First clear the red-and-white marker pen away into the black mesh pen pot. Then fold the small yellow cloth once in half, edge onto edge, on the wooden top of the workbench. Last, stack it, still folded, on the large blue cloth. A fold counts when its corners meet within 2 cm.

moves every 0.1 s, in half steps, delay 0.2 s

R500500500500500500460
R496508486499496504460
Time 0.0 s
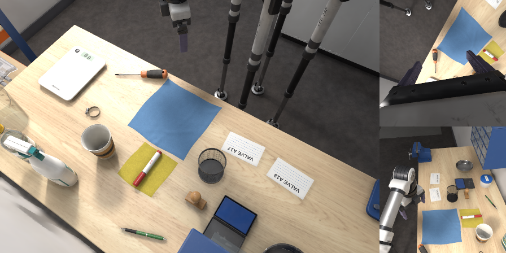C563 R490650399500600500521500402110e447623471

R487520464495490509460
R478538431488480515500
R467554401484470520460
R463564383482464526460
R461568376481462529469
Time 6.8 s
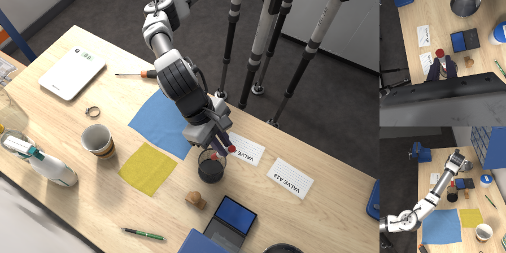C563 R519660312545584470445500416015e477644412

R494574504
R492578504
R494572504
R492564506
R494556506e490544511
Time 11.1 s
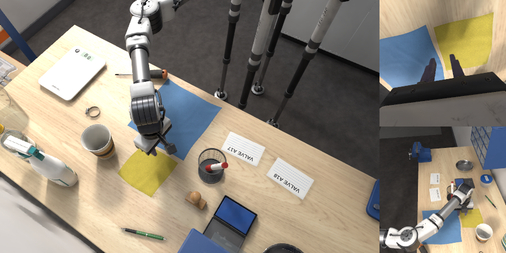C563 R471705333500600500442500419034e464654423

R498538499
R500528500
R500514500
hold
R500504500
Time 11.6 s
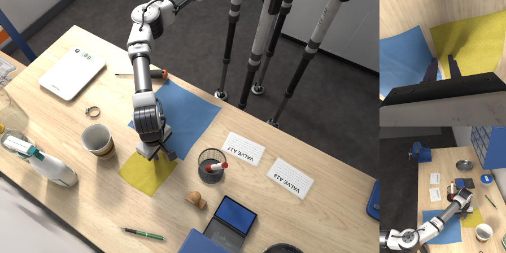C563 R470714332500600500442500419026e464658423

hold
hold
R500504500500500500474
hold
hold
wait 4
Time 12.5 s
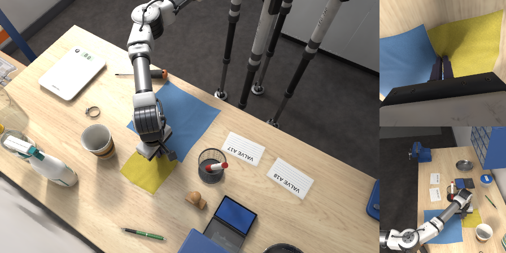C563 R470714332500600500442500419002e464658423

hold
R496482494
R490458486497500501500
R478440471491500507500
R468440457483500513500
R457462442471500522500
R450488436464500525500
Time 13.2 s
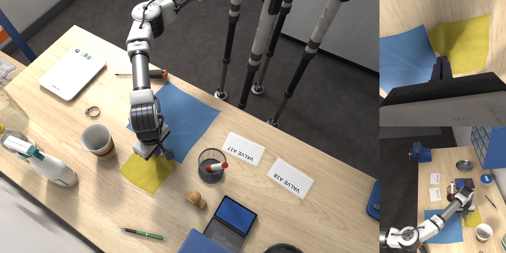C563 R467705328497600496442495419002e466653421

R455516442466500524500
R463534453472500520500
R476544466483500513500e497532501
R484542479
R493526489497500501500
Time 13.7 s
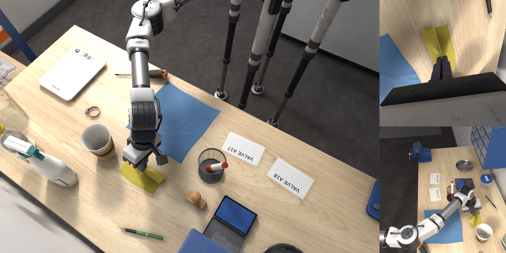C563 R457706315480594471446465424002e465655422

R497510497
hold
hold
hold
R500500500500500500523
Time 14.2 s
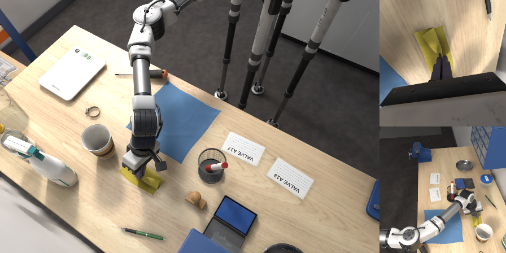C563 R456710313479593470446463424002e465658421

hold
hold
hold
hold
hold
hold
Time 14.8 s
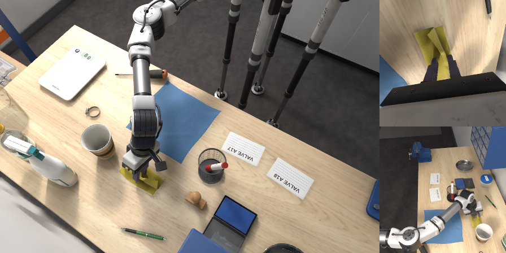C563 R456710313479593470446463424025e465658421

hold
hold
hold
hold
hold
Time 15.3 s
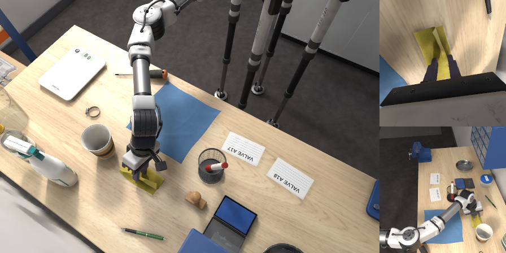C563 R456710313479593470446463425025e465658421

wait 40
R501488503
R503462503505500498500
R512448515513500492500
R525452532526500481500
R528468540526500480500
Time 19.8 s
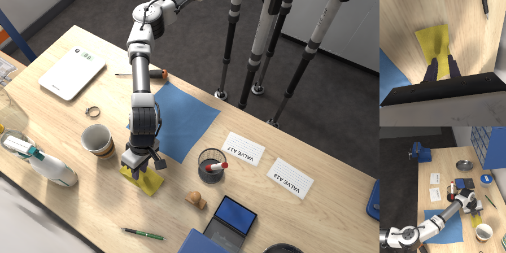C563 R457705314481594473445467423025e466654420

R524482529521500484500
R513492517512500491500
R506498508508500496500
R501500504
R502500501503500499500
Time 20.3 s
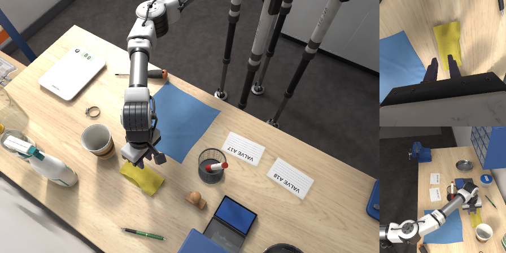C563 R461700320491599488442485420025e469651418

hold
hold
hold
R498520499500502500500
R496542499500504500500
R494556498500506500500
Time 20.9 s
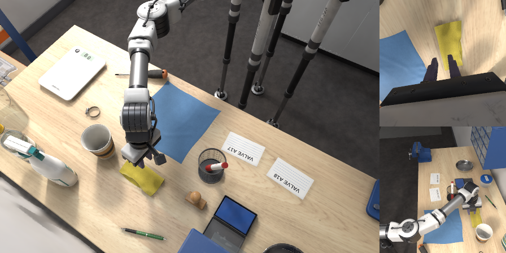C563 R461700321492599489442486420025e470652417

R494552498
R498542499
R500532500
R500518500
hold
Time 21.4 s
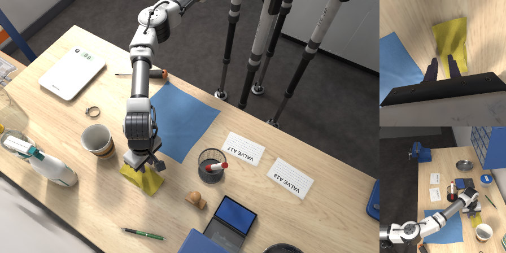C563 R461712320492599489440486421025e470657417

R498502499
hold
hold
R500502500500502500475
hold
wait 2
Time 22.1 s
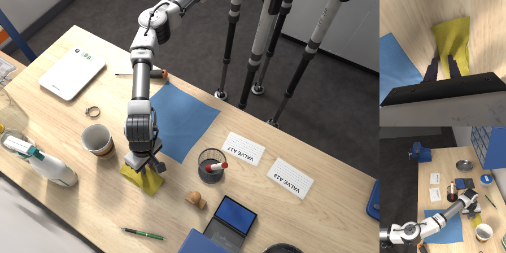C563 R461713320492599489439486422025e470658417

hold
hold
hold
hold
hold
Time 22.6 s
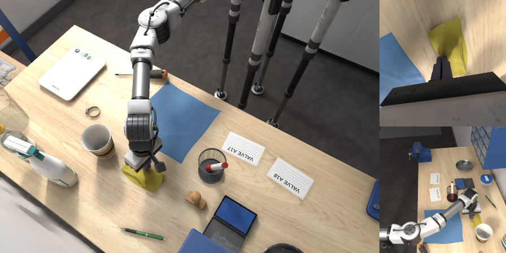C563 R460713320491599489439486422002e470657417

R507482511500494500500
R517464525500490500500
R530458549500486500500
R541472570500484500500
R547486584500486500500
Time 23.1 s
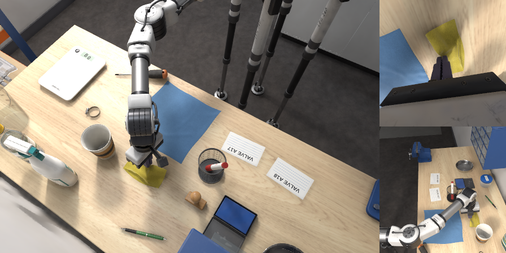C563 R464708325492599488444486418002e464655422

R550494587501490498500e446510570
R554496589
R554498589
R552504588
R549506583
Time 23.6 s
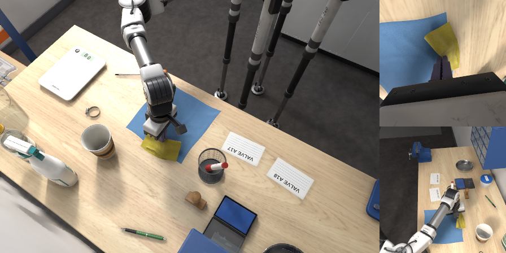C563 R476706347493599487450485415002e451656440

R544512573
R539518565
R530524553
R525524543
R515514524
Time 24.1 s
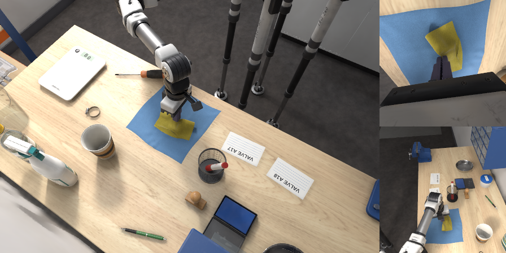C563 R486709364493599488450486415002e446658451

R506506508
hold
hold
hold
R500500500500498500538
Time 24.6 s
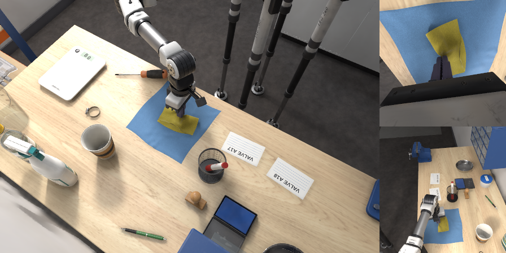C563 R488711367493599488450486415002e445659452

hold
hold
hold
hold
hold
hold
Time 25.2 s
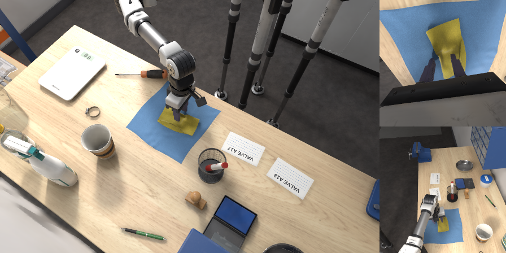C563 R488711367493599488451486414040e445659452

hold
R502490501
R501472503
R506446508
R509424518
R514410526e500456506
R520408534e498460512
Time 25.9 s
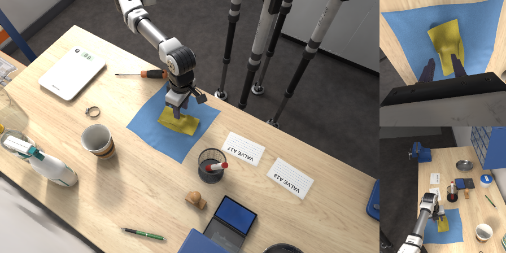C563 R488704369493599488451486414040e445654453

R520420533
R514438526e501460509
R509464516e500464511
R504484508
hold
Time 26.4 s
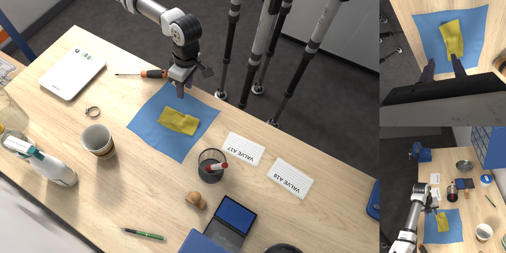C563 R492685376493599488451486414040e445644456

hold
hold
hold
hold
hold
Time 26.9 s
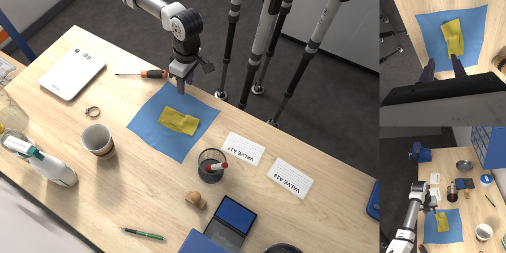C563 R493684376494599488450486414040e445643456

hold
hold
hold
hold
hold
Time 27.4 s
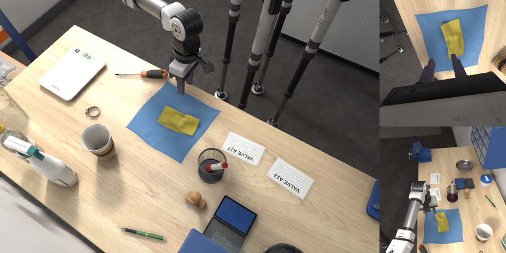C563 R493684376494599488450486414040e445643456

done
